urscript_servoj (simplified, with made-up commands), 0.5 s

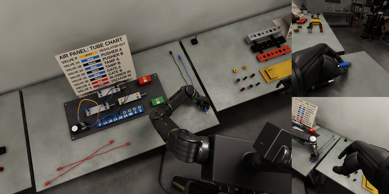R joints 125 77 -115 116 122 -56 6, 433 -220 380, -24 35 -91, 82 57 0, 15, tips 13 20 105, 13 58 105, 6 37 62, -8 34 55, -18 33 50. L joints 29 27 -53 74 100 -62 -33, 398 31 10, -59 -38 -71, -51 86 -4, 7, tips 15 -25 104, 14 -52 106, 5 -36 62, -8 -34 56, -18 -33 50. Torso joints 848. Base. Camera -24 353 1220, 34 7 -94, 18 -98 -1
right: servoj([2.1856, 1.3392, -2.0026, 2.0332, 2.1331, -0.9820, 0.1116])
right: rq_move(209)
right: set_thumb([0.013, 0.020, 0.105])
right: set_index([0.013, 0.058, 0.105])
right: set_middle([0.006, 0.037, 0.062])
right: set_ring([-0.008, 0.034, 0.055])
right: set_little([-0.018, 0.033, 0.050])
left: servoj([0.5043, 0.4786, -0.9333, 1.2934, 1.7486, -1.0870, -0.5738])
left: rq_move(234)
left: set_thumb([0.015, -0.025, 0.104])
left: set_index([0.014, -0.052, 0.106])
left: set_middle([0.005, -0.036, 0.062])
left: set_ring([-0.008, -0.034, 0.056])
left: set_little([-0.018, -0.033, 0.050])
set_torso([0.848])
set_base([0.000, 0.000, 0.0000])

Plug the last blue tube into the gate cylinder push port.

right: servoj([2.1858, 1.3377, -2.0024, 2.0318, 2.1339, -0.9827, 0.1118])
right: rq_move(210)
right: set_thumb([0.013, 0.021, 0.105])
right: set_middle([0.005, 0.037, 0.062])
left: servoj([0.5031, 0.4777, -0.9350, 1.2907, 1.7465, -1.0867, -0.5751])
left: rq_move(255)
left: set_thumb([0.014, -0.039, 0.101])
left: set_index([0.015, -0.037, 0.101])
left: set_middle([0.005, -0.036, 0.059])
left: set_ring([-0.008, -0.034, 0.053])
left: set_little([-0.018, -0.033, 0.048])
set_base([0.000, 0.000, -0.0005])
